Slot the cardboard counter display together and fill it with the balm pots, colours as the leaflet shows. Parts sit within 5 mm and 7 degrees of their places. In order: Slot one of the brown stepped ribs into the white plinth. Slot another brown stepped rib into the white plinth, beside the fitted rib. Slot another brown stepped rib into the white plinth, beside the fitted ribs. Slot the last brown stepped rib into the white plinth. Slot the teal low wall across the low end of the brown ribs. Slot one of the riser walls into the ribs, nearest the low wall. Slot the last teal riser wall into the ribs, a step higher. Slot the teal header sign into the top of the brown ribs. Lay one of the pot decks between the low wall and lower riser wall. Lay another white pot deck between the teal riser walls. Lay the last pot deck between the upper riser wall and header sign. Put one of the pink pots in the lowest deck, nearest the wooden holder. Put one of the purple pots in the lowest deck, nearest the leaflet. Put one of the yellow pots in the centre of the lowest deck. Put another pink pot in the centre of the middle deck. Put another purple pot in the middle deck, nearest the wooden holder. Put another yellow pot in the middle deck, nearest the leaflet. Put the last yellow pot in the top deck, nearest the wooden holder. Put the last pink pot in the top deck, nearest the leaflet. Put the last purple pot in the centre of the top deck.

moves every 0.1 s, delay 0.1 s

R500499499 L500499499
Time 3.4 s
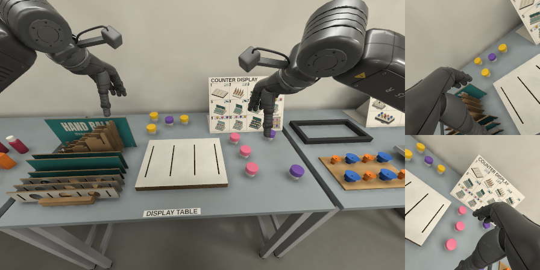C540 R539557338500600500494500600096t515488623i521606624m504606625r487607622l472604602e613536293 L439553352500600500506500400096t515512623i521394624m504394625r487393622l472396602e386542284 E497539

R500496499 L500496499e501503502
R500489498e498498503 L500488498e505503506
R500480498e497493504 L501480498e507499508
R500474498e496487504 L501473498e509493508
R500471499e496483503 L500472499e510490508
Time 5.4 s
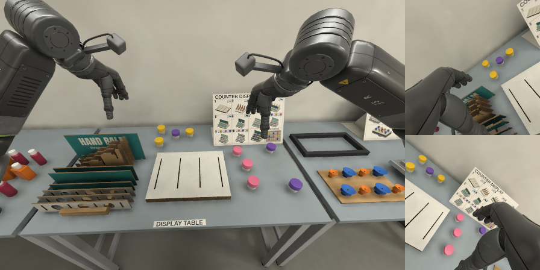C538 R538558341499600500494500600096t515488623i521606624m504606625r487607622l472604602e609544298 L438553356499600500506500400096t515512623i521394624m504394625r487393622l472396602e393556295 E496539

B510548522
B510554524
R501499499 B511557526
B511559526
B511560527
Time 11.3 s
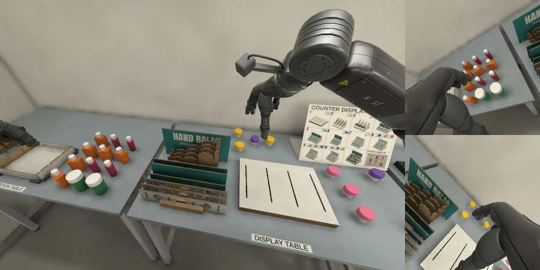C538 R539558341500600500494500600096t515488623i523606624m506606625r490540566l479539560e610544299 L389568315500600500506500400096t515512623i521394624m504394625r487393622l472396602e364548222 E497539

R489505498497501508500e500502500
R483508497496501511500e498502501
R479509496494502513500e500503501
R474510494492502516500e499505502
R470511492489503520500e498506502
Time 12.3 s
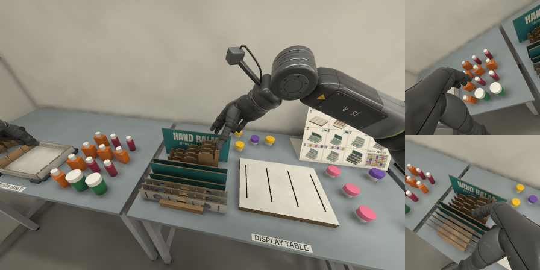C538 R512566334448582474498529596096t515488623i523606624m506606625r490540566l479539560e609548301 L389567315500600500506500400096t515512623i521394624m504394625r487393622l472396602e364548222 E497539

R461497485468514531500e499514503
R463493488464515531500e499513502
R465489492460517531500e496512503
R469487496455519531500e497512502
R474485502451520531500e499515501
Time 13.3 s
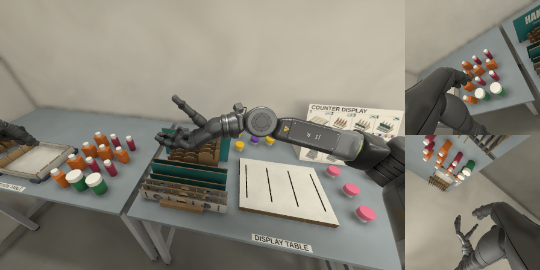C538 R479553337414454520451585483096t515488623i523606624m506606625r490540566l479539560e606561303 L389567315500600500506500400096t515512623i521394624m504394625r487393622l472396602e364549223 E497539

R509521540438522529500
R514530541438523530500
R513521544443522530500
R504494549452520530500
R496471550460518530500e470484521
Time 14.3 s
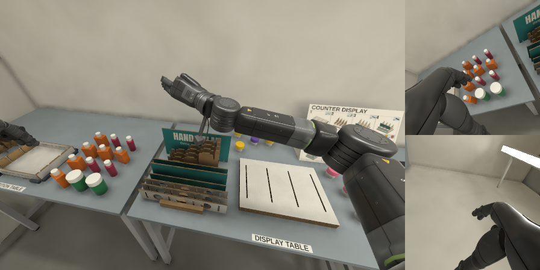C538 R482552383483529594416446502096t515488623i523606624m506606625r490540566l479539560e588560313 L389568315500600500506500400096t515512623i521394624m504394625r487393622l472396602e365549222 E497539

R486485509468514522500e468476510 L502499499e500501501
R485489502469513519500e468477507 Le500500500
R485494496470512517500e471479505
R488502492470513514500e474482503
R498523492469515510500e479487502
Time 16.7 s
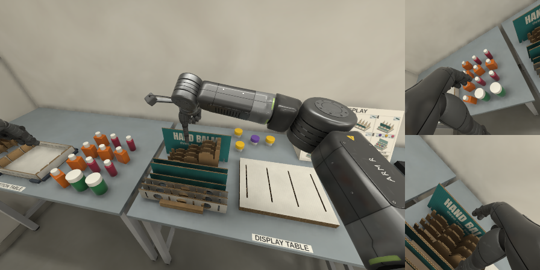C538 R487588371500600500494500600096t515488623i523606624m506606625r490540566l479539560e564547319 L389567315500600500506500400096t515512623i521394624m504394625r487393622l472396602e365549223 E497539

R501498499
hold
R501499499t500501500i500495501m500498500
R504511496502501500500t500507501i500490501m500493500
R508526491504502501500t500512501i500486501m500488500
R510544489510506501500t500514501i501488500m500488500
R508555490516510500500t500511500i501489500m500488500e503529500
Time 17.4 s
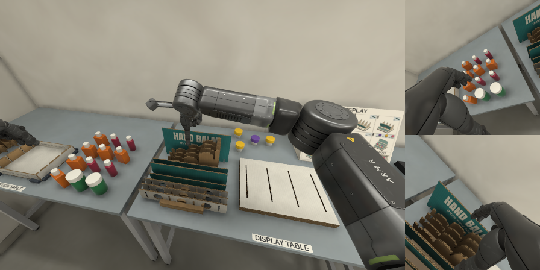C538 R488592370500600503495497600087t515495624i523595626m506599625r490540566l479539560e566549319 L389567315500600500506500400096t515512623i521394624m504394625r487393622l472396602e365549223 E497539

R502556494518512496500t500510500i500489500m500488500e484528501
R494550500517514493500t500512500i500488500m500488500e465526501
R491539504513513491500t500513500i500488500m500488500e456521500
R491527506508511491500t500511500i500488500m500488500e458516498
R495514504504507493500t500510500i500487500m500488500e473511497
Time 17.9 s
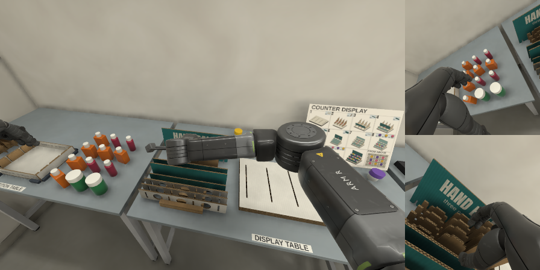C538 R488618369511595528514471595049t515514625i524576626m506580625r490540566l479539560e557563319 L389567315500600500506500400096t515512623i521394624m504394625r487393622l472396602e364549223 E497539

R500505501t500509500i500489500m500488500e489506498
Rt500510500i500494500m500489500e496500500
Rt500510500i500497500m500495500 Le501497499
Rt500504500m500497500
Rt500502500i500499500
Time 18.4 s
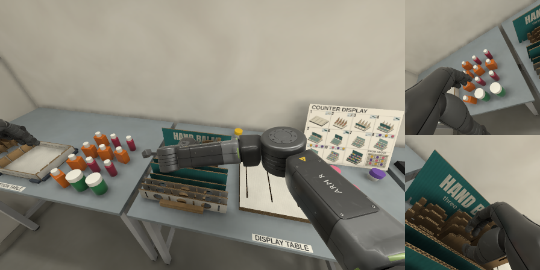C538 R487622371518593531518466592020t515527625i524562626m506563626r490540566l479539560e550565319 L390567315500600500506500400096t515512623i521394624m504394625r487393622l472396602e365549223 E497539

Rt500504499i499497499m500496499r500500499l500500499
Rt500502500i500499500m500499500r499500500
Rr499500500
R502501500i500501500r500500501
R502505503501500501500
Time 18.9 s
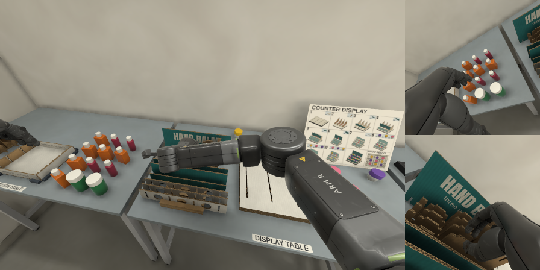C538 R487622371518593530518466592013t515533625i524560626m506560625r490540566l479539559e550565319 L389568315500600500506500400096t515512623i521394624m504394625r487393622l472396602e365548223 E497539

R501509504
R501510503
R501510500
R501509499r500500499
R501507499
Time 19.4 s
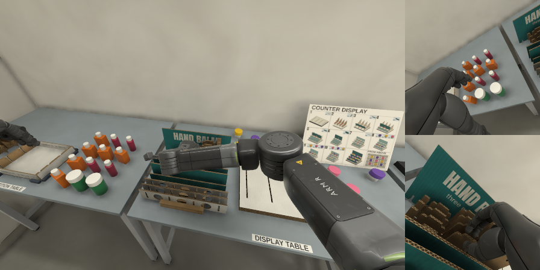C538 R487627372518593531518466592013t515532625i523561625m506561625r490540567l479539559e550568318 L389568315500600500506500400096t515512623i521394624m504394625r487393622l472396602e365548222 E497539

hold
hold
Rt500502500i500499500m500498500
Rt500506500i500495500m500495500
Rm500495500
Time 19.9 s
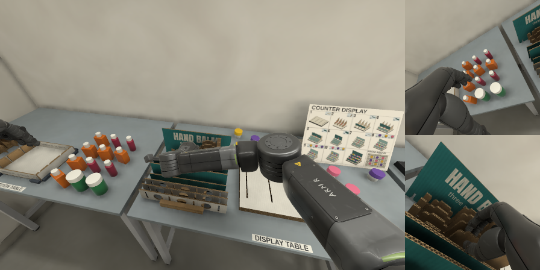C538 R487628372518593531518466592011t515534625i523560625m506560626r490540566l479539559e549570318 L389568315500600500506500400096t515512623i521394624m504394625r487393622l472396602e365548222 E497539

Rt500506500i500495500m500494500
Rt500502500i500495500m500497500
Rt500500499i500495500m500500499
Rt500507498i500498499m500497498
Rt501514496i499497498m500494497r500500498l500501498
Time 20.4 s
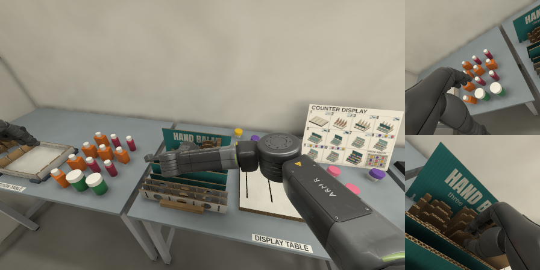C538 R487628372518593531518466592004t515536625i524554626m506556626r490540566l479539559e549569318 L389568315500600500506500400096t515512623i521394624m504394625r487393622l472396602e365548223 E497539

Rt502519494i498495497m500492497r500500497l501500497
R501494500t502517494i498493497m499492496r500500497l501500497
R501488500t501515495m499491496r500500497l501501498
R501481500496500501500r500500497l500500498
R501477500492500502500r500500497l500500498
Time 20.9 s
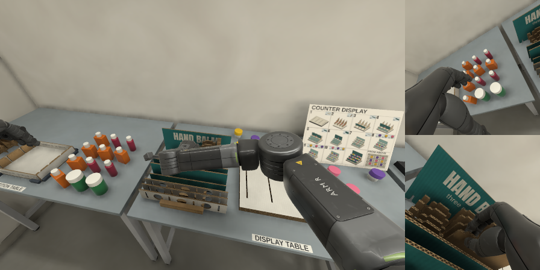C538 R487626372518593531518466592001t515540625i524555625m506556626r490540562l479539556e550569318 L389568315500600500506500400096t515512623i521394624m504394625r487393622l472396602e365548222 E497539

R501469500490500502500
R501460500491500502500r500501497l500501498e503475503
R502450500494500501500e504470502
R502443500e502468501 Le500501500
R501441499r500501498l500501498e499468500
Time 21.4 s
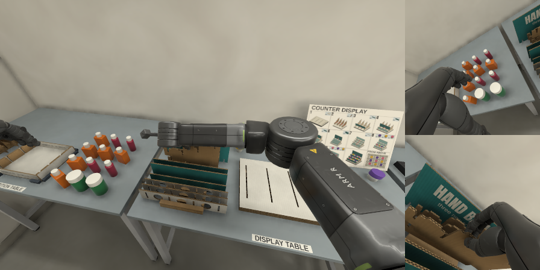C538 R487610372515597518519479596000t515539625i524555625m507554625r490541558l479540553e553559319 L389568315500600500506500400096t515512623i521394624m504394625r487393622l472396602e365548222 E497539

R501443498
R501447499
R501458499r499501499l500501500
R501474499
R501488499
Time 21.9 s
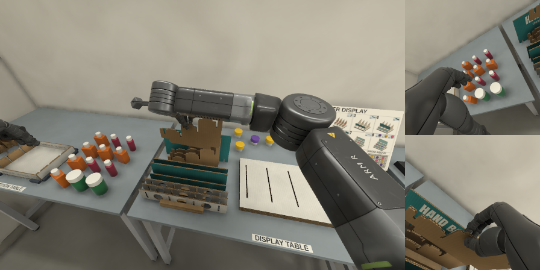C538 R487581372515597518519480596000t515539625i524555625m507554625r490542556l478542551e553545319 L389567315500600500506500400096t515512623i521394624m504394625r487393622l472396602e365549223 E497539

hold
hold
R503488499499497500500
R506476500498494500500
R513464500498490500500e519481497
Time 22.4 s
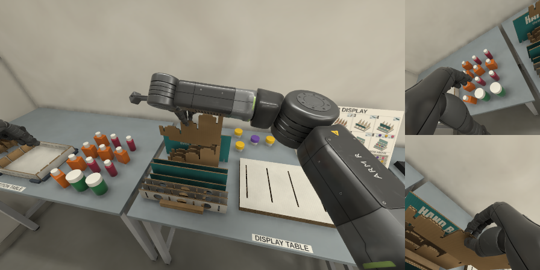C538 R488577372515597517516481597000t515539625i524555625m507554625r490542556l478542551e553543319 L389568315500600500506500400096t515512623i521394624m504394625r487393622l472396602e365549223 E497539

R522459501497486500500e528479496
R536458500496483500500e543483494
R549461500495480500500e555489491
R559469498495479500500e562496487
R564478496496478499500e563503483
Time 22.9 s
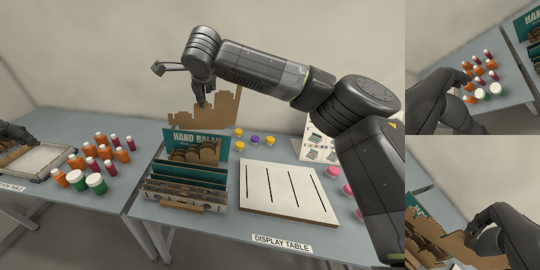C538 R504559372511598514488487598000t515539625i524554625m507554625r490542556l478542551e571535316 L390568315501600500506500400096t515512623i521394624m504394625r487393622l472396602e365549223 E497539

R566489494497479499500e564510478
R567497492497480499500e560514475
R567504490498481499500e557519471
R567510489498481499500e553520467
R565515489499482499500e548520464
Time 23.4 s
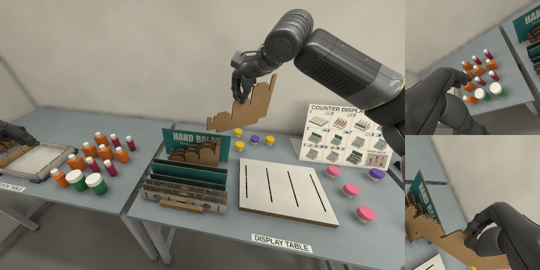C538 R536556369508599513455492589000t515539625i524554625m507554625r490542556l478542551e602540304 L389567315500600500506500400096t515512623i521394624m504394625r487393622l472396602e364549222 E497539

R564519488499483499500 Le500499501
R562523486499484499500
R561526486500484500500
R560530486500484500500
R559531485500485500500
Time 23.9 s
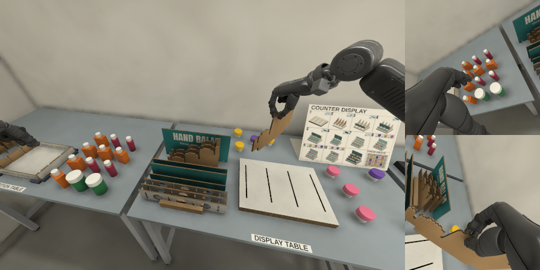C538 R564566363506599514433493574000t515539625i524554625m507554625r490542556l478542551e624550284 L389568315500600500506500400096t515512623i521394624m504394625r487393622l472396602e364549222 E497539

R556534484500485500500
R555536484501485500500
R553538484501485500500
R552539485501486501500
R550541484500486501500
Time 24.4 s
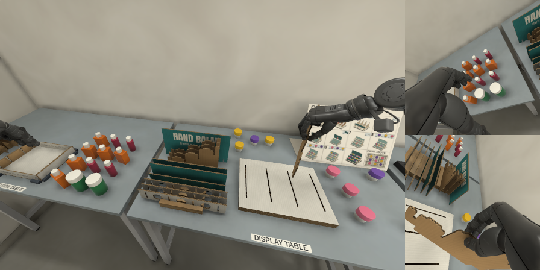C538 R593584356501599517416492553000t515539625i524554625m507554625r490542556l478542551e634557266 L389568315500600500506500400096t515512623i521394624m504394625r487393622l472396602e364549223 E497539

R549543484500486501500
R546545484501485501500
R542547485501485501500
R535544487501486501500
R527539490501488501500
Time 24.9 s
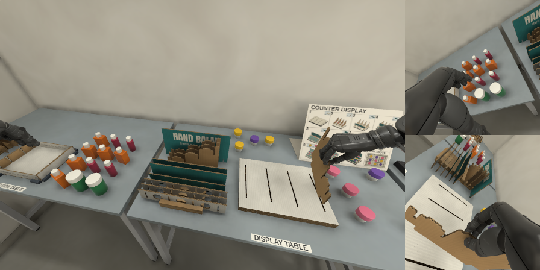C538 R618609347494598517405489529000t515539625i524554625m507554625r490542556l478542551e635560259 L389568315500600501506501400096t515512623i521394624m504394625r487393622l472396602e364549223 E497539

R518531494500490501500
R510524496500491501500
R504514498e497503508
R501504500500498500500
hold
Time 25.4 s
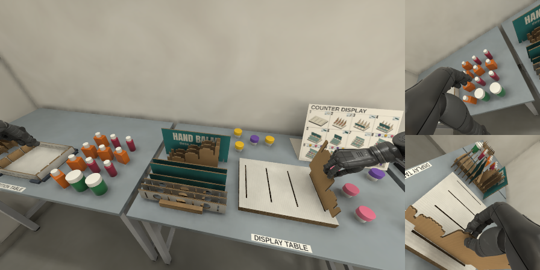C538 R625621344489598517402486515000t515539625i524554625m507554625r490542556l478542551e633565264 L389568315500600500506500400096t515512623i521394624m504394625r487393622l472396602e364549223 E497539

R499499500
hold
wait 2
R499500501
hold
hold
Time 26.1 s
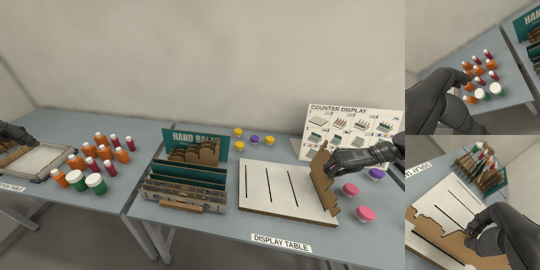C538 R625621344489598517402487515000t515539625i524554625m507554625r490542556l478542551e633564265 L389567315500600500506500400096t515512623i521394624m504394625r487393622l472396602e364549223 E497539

Rt502516494i499494498r500501500
hold
hold
R499500500500500499500
R500502500500500498500
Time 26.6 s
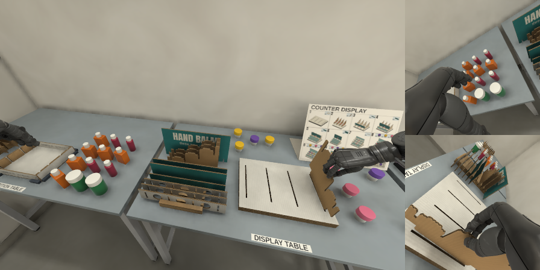C538 R625621344489598517402487515000t516539625i524555625m507554625r490543556l478542551e633564265 L389567315500600500506500400096t515512623i521394624m504394625r487393622l472396602e364549223 E497539

R500504500500500498500
R500504500
R499503501
R500503501
R500504500
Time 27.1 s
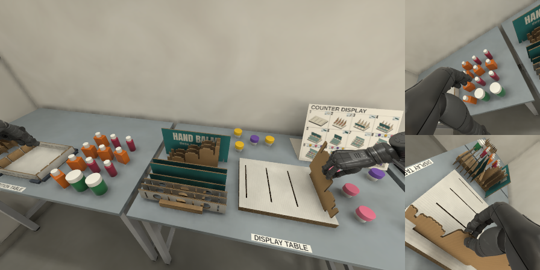C538 R625623345491598517402489515000t516539625i524555625m507554625r490543556l478542551e633565265 L389567315500600500506500400096t515512623i521394624m504394625r487393622l472396602e364549223 E497539

R500505500
R500499500
hold
hold
hold
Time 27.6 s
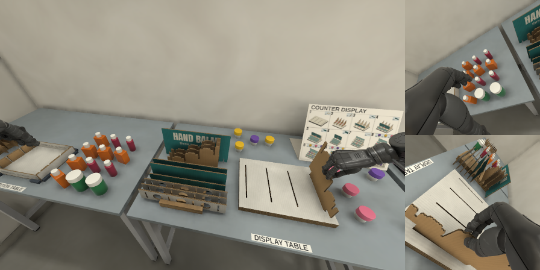C538 R625623345491598517402489515000t516539625i524555626m507554625r490543556l478542551e633565265 L389567315500600500506500400096t515512623i521394624m504394625r487393622l472396602e364549223 E497539

R499500500
hold
hold
R500497500
R500494499500500499500
R500493500
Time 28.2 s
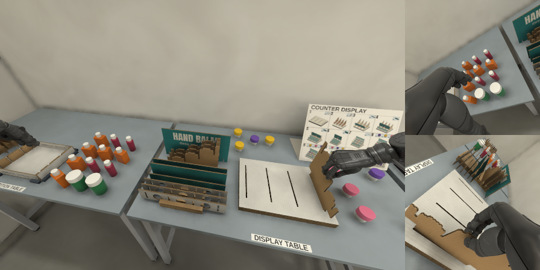C538 R625623344491598517402489515000t516539625i524555626m507554625r490543556l478542551e633565265 L389567315500600500506500400096t515512623i521394624m504394625r487393622l472396602e364549223 E497539

hold
hold
hold
R500499500500499500500t500515494
R500500500500498500500
R500502501500497500500
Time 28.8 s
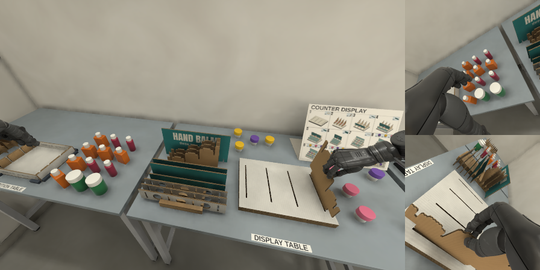C538 R625622344492598517402489514000t516539625i524555626m507554625r490543556l478542551e633564265 L389567315500600500506500400096t515512623i521394624m504394625r487393622l472396602e364549223 E497539

R500503501
R499503500
R500503500
R500504500
R500505500
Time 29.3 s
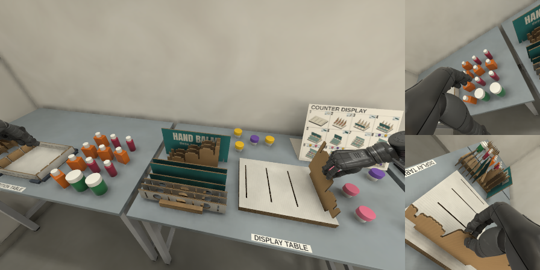C538 R625623344491598516401489512000t516539625i524555625m507554625r490543556l478542551e633565266 L389567315500600500506500400096t515512623i521394624m504394625r487393622l472396602e364549223 E497539

R500506499
R500499500
hold
hold
hold
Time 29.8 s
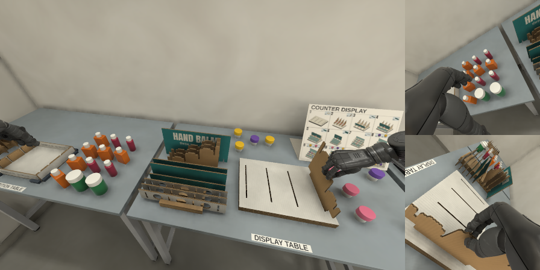C538 R625624345491598516401489512000t515539624i524555625m507554625r490543556l478542551e633565266 L389567315500600500506500400096t515512623i521394624m504394625r487393622l472396602e364549223 E497539

hold
hold
R499494499
R499491498501501500500
R500492499
hold
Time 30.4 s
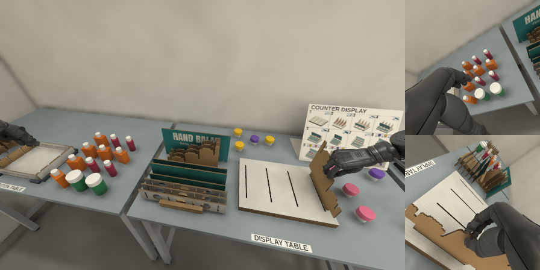C538 R625622344492598517401489512000t515539624i524555625m507554625r490543556l478542551e633565265 L389567315500600500506500400096t515512623i521394624m504394625r487393622l472396602e364549223 E497539

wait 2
R499500500
R499502500501500499500
R499503500
R500503500501500500500
R500503500
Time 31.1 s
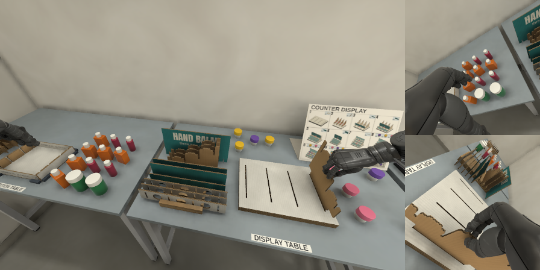C538 R625622344492598518401490512000t515539624i524555625m507554625r490543556l478542551e633564264 L389567315500600500506500400096t515512623i521394624m504394625r487393622l472396602e364549223 E497539

R500504500
R499505500
R499505500
R500505500
R500505500
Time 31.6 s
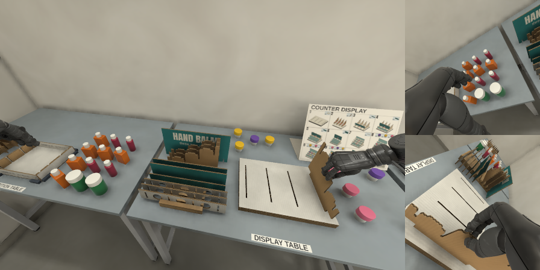C538 R625625344492598519401489512000t515539624i524555625m507554625r490543556l478542551e633565264 L389567315500600500506500400096t515512623i521394624m504394625r487393622l472396602e364549223 E497539

R499505500
R499505500
R500506500
R500504501
hold
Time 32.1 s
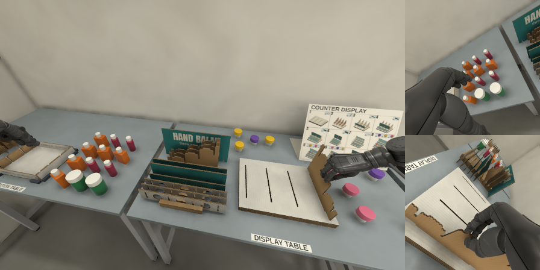C538 R625628344492598519401489512000t515539624i524555625m507554625r490543556l478542551e633566265 L389567315500600500506500400096t515512623i521394624m504394625r487393622l472396602e364549223 E497539

hold
R500499500
hold
Rt501511496i499495498m499495498
Rt500504499i500498499m500498499
Rt500499500i500501500m500501500
Rt500499500i500502500
Rt500499500i500502500m500502500
Rt500498500i500503500m500503500
Rt500495500i500504500m500505500r500499501l500499501
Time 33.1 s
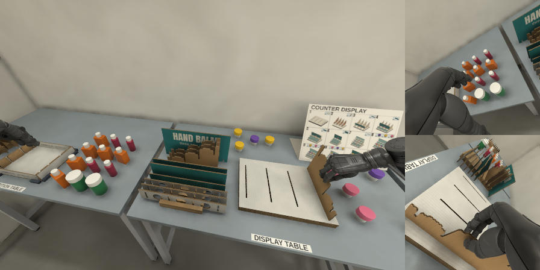C538 R625628344492598519401489512004t516537625i524557625m506556625r490543556l478542551e633566265 L389567315500600500506500400096t515512623i521394624m504394625r487393622l472396602e364549223 E497539

Rt500496500r500500503l500500503
Rr500499504l500499504
Rl501498506
R499499500r500497504
R499494500r500498504l500500502
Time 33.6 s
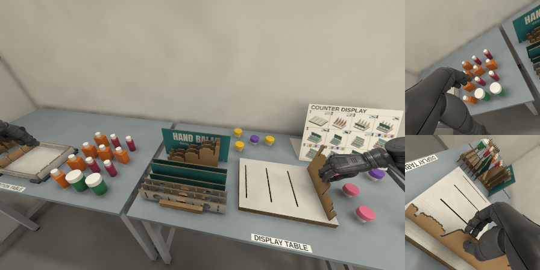C538 R625628344492598519401489512013t515533625i524561625m506560625r490542560l478541555e633566265 L389567315500600500506500400096t515512623i521394624m504394625r487393622l472396602e364549223 E497539

R500488500l500500502
R500482500r500500502
R498477500500501500500r500500502
R492469503500506499500
R484461507500511498500
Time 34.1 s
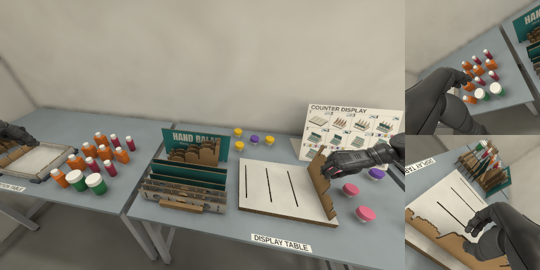C538 R625622344492598519401489513013t515533625i524561625m506561625r490540565l478540559e634564264 L389567315500600500506500400096t515512623i521394624m504394625r487393622l472396602e364549223 E497539

R470457512500514498500
R459456517500516498500
R451459520500516499500
R446463522499516500500
R443468522499516500500e495496518
